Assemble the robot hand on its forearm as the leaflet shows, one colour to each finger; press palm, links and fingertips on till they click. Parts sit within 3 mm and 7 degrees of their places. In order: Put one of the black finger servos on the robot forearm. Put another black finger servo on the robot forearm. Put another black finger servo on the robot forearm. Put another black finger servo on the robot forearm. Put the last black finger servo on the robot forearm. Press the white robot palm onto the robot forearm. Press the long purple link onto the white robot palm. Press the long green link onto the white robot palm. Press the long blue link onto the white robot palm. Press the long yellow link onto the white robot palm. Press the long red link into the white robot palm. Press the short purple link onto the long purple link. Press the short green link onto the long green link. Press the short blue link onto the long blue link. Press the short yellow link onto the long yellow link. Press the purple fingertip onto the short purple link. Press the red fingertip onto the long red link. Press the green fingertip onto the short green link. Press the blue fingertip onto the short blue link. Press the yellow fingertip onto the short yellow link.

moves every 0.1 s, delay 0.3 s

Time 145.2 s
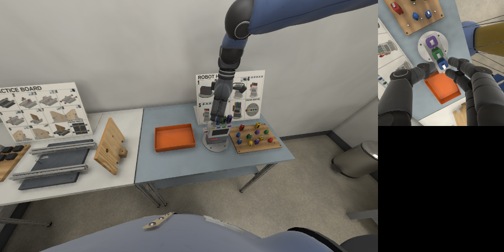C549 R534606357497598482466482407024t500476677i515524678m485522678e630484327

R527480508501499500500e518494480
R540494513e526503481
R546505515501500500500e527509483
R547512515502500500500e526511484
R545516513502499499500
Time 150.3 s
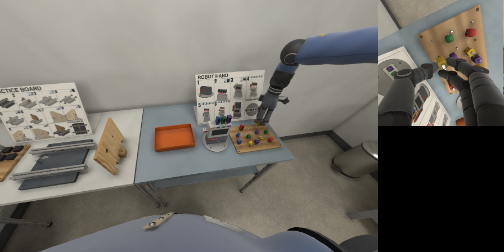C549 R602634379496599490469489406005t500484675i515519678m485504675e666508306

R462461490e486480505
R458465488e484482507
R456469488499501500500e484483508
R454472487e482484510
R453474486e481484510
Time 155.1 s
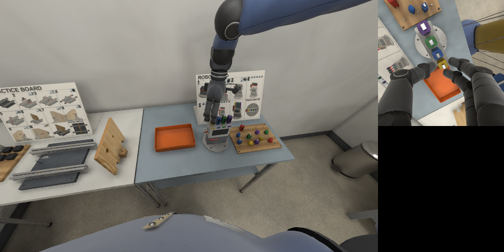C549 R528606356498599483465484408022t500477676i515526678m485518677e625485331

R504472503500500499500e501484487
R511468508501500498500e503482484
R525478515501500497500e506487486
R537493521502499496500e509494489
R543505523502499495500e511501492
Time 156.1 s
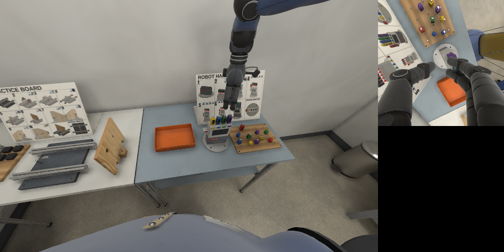C549 R551597369506599486465489407025t500476677i515523678m485523678e631477321

R535534507503499496500e514519502
R530539505502499496500e512521506
R520542502502500497500e508524510
R511541500502500498500e505524512
R504533498
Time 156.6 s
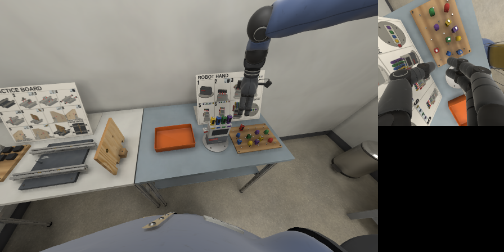C549 R575616375513599490466495406025t500476677i515523678m485523678e641487321

R500522498501500499500
R499510498
hold
R499499499
hold
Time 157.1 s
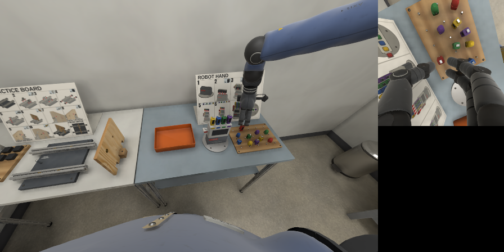C549 R578632375515598491466497406025t500476677i515523678m485523678e642496325

R499500499
R498505499500499500500
R498510500
R499514500500499500500
R499515500
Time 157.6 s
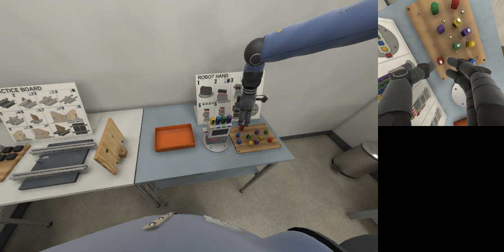C549 R578633375515599492466497406025t500476677i515523678m485523678e642496326

R499514499
R499510498
R499506499e499504503
R498503499
hold
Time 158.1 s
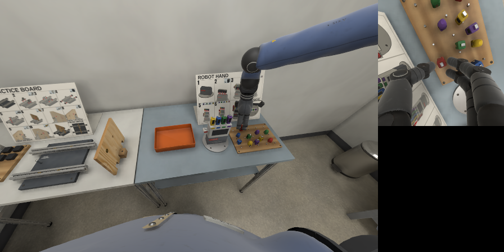C549 R578641375515598491468497405025t500476677i515523678m485523678e642502329

R499499499
Rt500504500i500495500m500496500
Rt500505500m500495500
Rt500505500i500494500
Rt500505500i500494500m500495500
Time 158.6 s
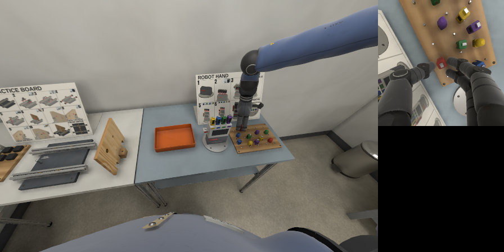C549 R578643375515598492468497405024t500476677i515523678m485523678e641502330

Rt500502500i500499500m500495500
Rt500499500m500495500
Rt500499500m500495500
Rm500495500
Rm500495500
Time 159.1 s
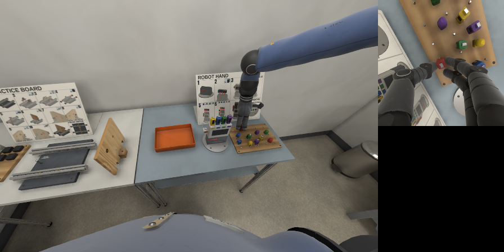C549 R578643375515599492468497405013t500481677i515518679m485514678e641502330

Rm500495500
Rt500504498i500496498m500499499
Rt500508497i500493498m500497498
Rt500511496i500491497m500496497
R499498499
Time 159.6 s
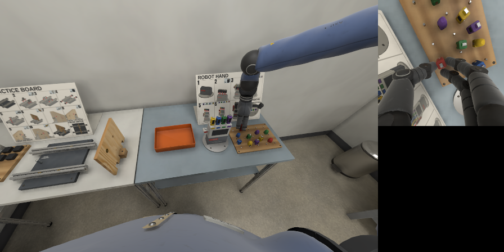C549 R578643375515599492468497405011t500480677i515518679m485508678e641502330

R498491500t500508497i500490497
R496483502
R487477510i500489496m500499500
R476473519
R468472524e470485514
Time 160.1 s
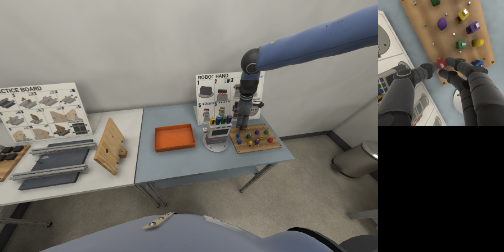C549 R577639376515599492468497405005t500483676i515518679m485504675e641500329

R464472524
R462471521
R461470517
R459470512e468486511
R457470507501499500500e468484508
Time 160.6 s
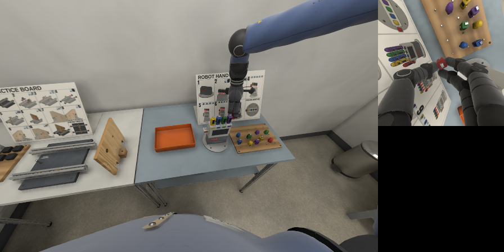C549 R561624388515598492468497405005t500483676i515518679m485504675e625492335

R457470498e471484505
R459471490e474483502
R462472480e473472494
R464475471e477472490
R469478463e489482491
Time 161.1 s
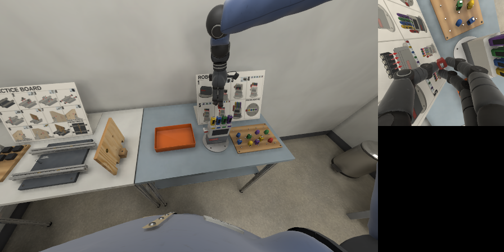C549 R538608390515599493468498405005t500483676i515518678m485504675e608482338

R475483458e498489492
R481489454e503493493
R485496451e506496495
R489506453e507502500
R493515461e506509505
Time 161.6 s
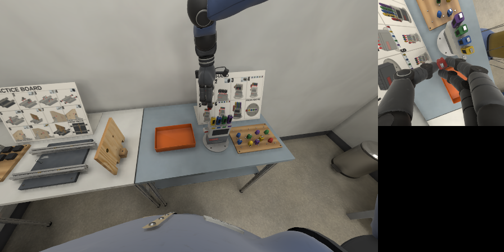C549 R524598372516599494468499405005t500483676i515518678m485504675e602471334

R496522476499500501500e504515510
R498525491e502517512
R499520498
R499512499
R499504499
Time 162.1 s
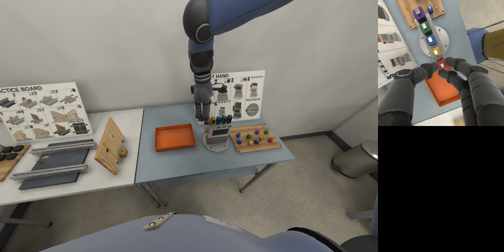C549 R520607354515599493469498405005t500483676i515518678m485504675e602474336

hold
hold
hold
hold
R500500501498502499500
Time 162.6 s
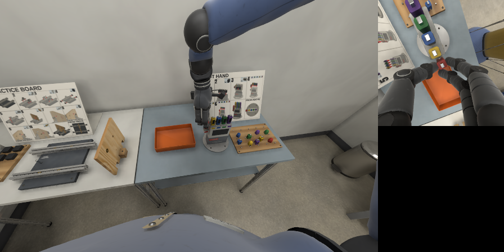C549 R520611353514599493469498405005t500483676i515518678m485504675e602476338

R500500502496503498500
R499501501
R499503499
R499503499
R499502499t500506498i500488496
R499502499
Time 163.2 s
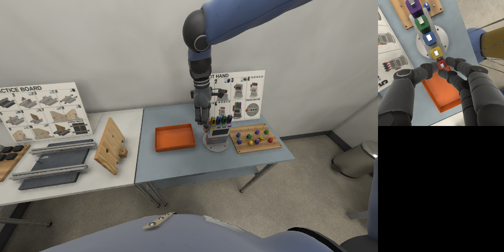C549 R520611354516598489466495406005t500483676i515518678m485504675e601478339

R499503499
R499503499
R499503499
R499503499
R499502499
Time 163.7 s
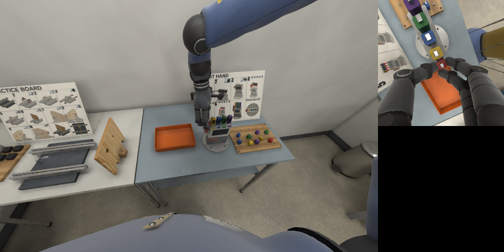C549 R520614354516598489466495406005t500483676i515518678m485504675e601479340

hold
hold
hold
R499500500499500500500t500503499i500494498
R499499500t500499500i500499500
R499498499t500498500i500501500m500502500
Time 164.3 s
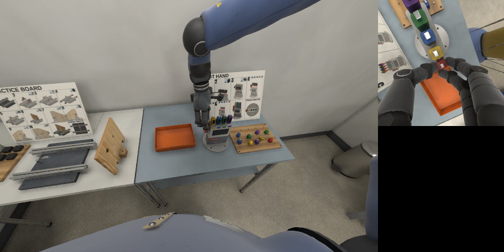C549 R520615354516598489466495406005t500483676i515518678m485504675e601480341

R499498499t500497500i500502500m500503500
Rt500496500i500503499m500505500
Rt500493500i500506499m500513501
Rt500492500m500514502
Rt500492500i500502500m500513502
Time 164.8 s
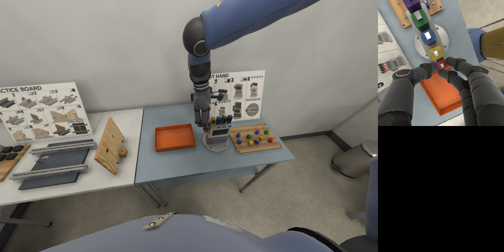C549 R520614354516598488466494406010t500481676i515520679m485506675e601480340

R499497499t500494501i500499500
R499490499m500504501
R500480499t500501501m500502501
R501466498t500505500e507480483
R504457497500500501500e512473475
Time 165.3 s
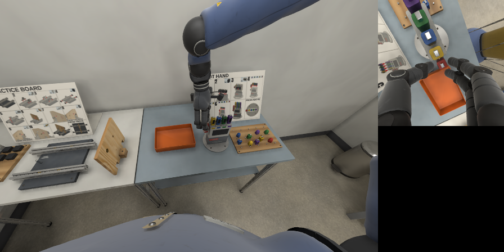C549 R520614354516598488466494406028t500472676i515524678m485521677e601480340

R517460494500499505500e534476465
R530468491499498509500e558490460
R540481490499498511500e570507462
R543492491499498511500e571518465
R544501492498498510500e567525466
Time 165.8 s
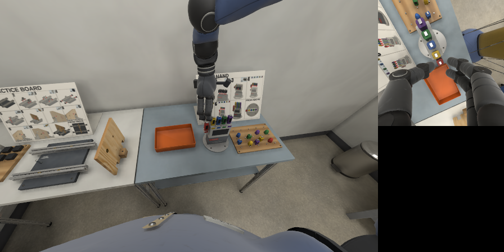C549 R524597353512599489467493406025t500475677i515523678m485523678e609468328

R546506494498498510500e564530464
R548511495498498510500e562534462
R549515496499498509500e558536461
R549519497499498509500e551539463
R548522499498498509500e545540465
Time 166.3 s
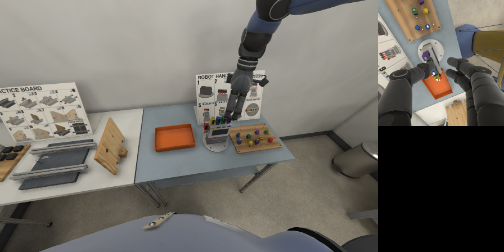C549 R550594349490598486474484405025t500475677i515523678m485523678e653482303

R546526501498499509500e541546469
R543529503499499509500e536549472
R541532504499498509500e528542475
R537536504498498509500e521536481
R531539504499498508500e515532488
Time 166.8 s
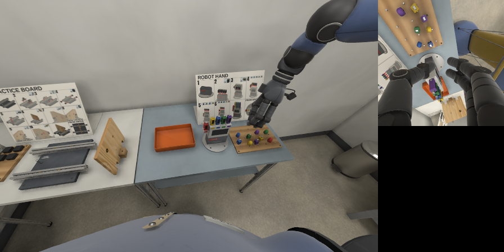C549 R576607348471594482481476405025t500475677i515523678m485523678e677505284

R522541504499499505500e510526496
R513537502500500503500e506523500
R505527501e505522501
R500516499e504518501
R499506499e502511501
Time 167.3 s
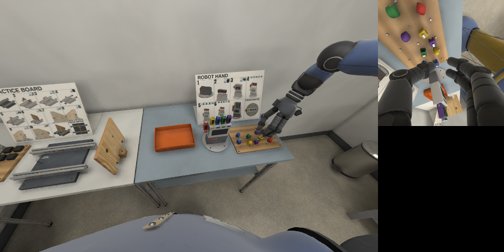C549 R593629351458588478488470405025t500475677i515523678m485523678e685521279

R499500499
hold
R499498499500500500500
hold
hold
